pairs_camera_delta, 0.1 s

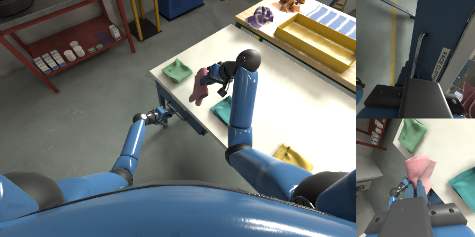R 115 -161 712, -49 10 87, 87 16 47, 10. L -44 -34 964, 63 -19 75, 44 -71 -55, 28. Base. Head 0 62. Camera 1544, 0 -47 -88

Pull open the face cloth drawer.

R: position x=+0 y=+0 z=+0 rotation rx=+0.1 ry=-0.1 rz=-0.1 grip=-4 | L: position x=+7 y=-2 z=+7 rotation rx=+0.0 ry=+0.0 rz=+0.1 | base forward=+0 left=+0 turn_left=+0.0
